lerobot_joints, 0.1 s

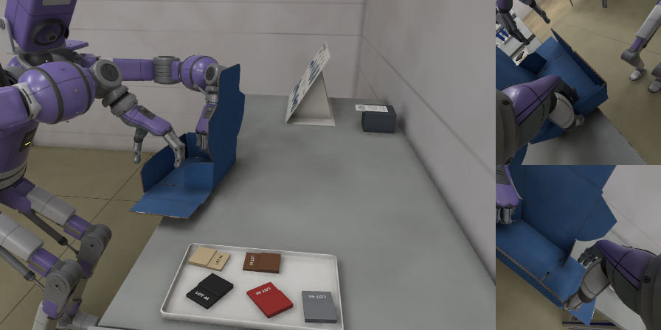R joints 143 61 -95 127 69 -75 65, 509 -178 900, 0 1 -100, 100 9 0, 86, tips 15 -4 124, 21 97 125, 4 97 125, -12 98 121. L joints 120 34 -80 79 105 -82 -56, 564 108 817, 3 21 -98, 18 96 21, 6, tips 12 -36 123, 24 -58 124, 6 -57 122, -11 -44 56. Torso joints 261. Base. Camera 849 -1053 1300, -13 90 -41, 99 14 1
{"right_j1.pos": 143.0, "right_j2.pos": 61.5, "right_j3.pos": -95.3, "right_j4.pos": 127.3, "right_j5.pos": 69.1, "right_j6.pos": -74.9, "right_j7.pos": 64.7, "right_grip.pos": 90, "right_thumb_x.pos": 14.9, "right_thumb_y.pos": -3.6, "right_thumb_z.pos": 124.5, "right_index_x.pos": 20.8, "right_index_y.pos": 97.4, "right_index_z.pos": 125.3, "right_middle_x.pos": 4.0, "right_middle_y.pos": 97.4, "right_middle_z.pos": 125.2, "right_ring_x.pos": -12.2, "right_ring_y.pos": 98.2, "right_ring_z.pos": 121.4, "left_j1.pos": 120.3, "left_j2.pos": 34.2, "left_j3.pos": -79.9, "left_j4.pos": 79.5, "left_j5.pos": 104.7, "left_j6.pos": -82.3, "left_j7.pos": -56.4, "left_grip.pos": 6, "left_thumb_x.pos": 12.2, "left_thumb_y.pos": -36.3, "left_thumb_z.pos": 122.7, "left_index_x.pos": 23.9, "left_index_y.pos": -58.2, "left_index_z.pos": 124.1, "left_middle_x.pos": 5.7, "left_middle_y.pos": -56.6, "left_middle_z.pos": 122.1, "left_ring_x.pos": -10.8, "left_ring_y.pos": -44.0, "left_ring_z.pos": 56.0, "t1.pos": 260.7, "forward.pos": 0.0, "left.pos": 0.0, "turn_left.pos": 0.0}

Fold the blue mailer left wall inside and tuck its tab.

{"right_j1.pos": 143.0, "right_j2.pos": 61.4, "right_j3.pos": -95.3, "right_j4.pos": 127.2, "right_j5.pos": 69.1, "right_j6.pos": -74.9, "right_j7.pos": 64.6, "right_grip.pos": 90, "right_thumb_x.pos": 15.1, "right_thumb_y.pos": -3.6, "right_thumb_z.pos": 124.0, "right_index_x.pos": 20.8, "right_index_y.pos": 97.6, "right_index_z.pos": 125.3, "right_middle_x.pos": 4.2, "right_middle_y.pos": 96.8, "right_middle_z.pos": 125.2, "right_ring_x.pos": -12.2, "right_ring_y.pos": 98.0, "right_ring_z.pos": 121.4, "left_j1.pos": 119.8, "left_j2.pos": 33.7, "left_j3.pos": -80.2, "left_j4.pos": 78.8, "left_j5.pos": 104.3, "left_j6.pos": -82.2, "left_j7.pos": -56.6, "left_grip.pos": 0, "left_thumb_x.pos": 9.2, "left_thumb_y.pos": -49.8, "left_thumb_z.pos": 117.7, "left_index_x.pos": 23.1, "left_index_y.pos": -55.3, "left_index_z.pos": 123.3, "left_middle_x.pos": 5.8, "left_middle_y.pos": -57.1, "left_middle_z.pos": 122.6, "left_ring_x.pos": -10.4, "left_ring_y.pos": -43.2, "left_ring_z.pos": 56.1, "t1.pos": 260.6, "forward.pos": 0.0, "left.pos": 0.0, "turn_left.pos": 0.0}
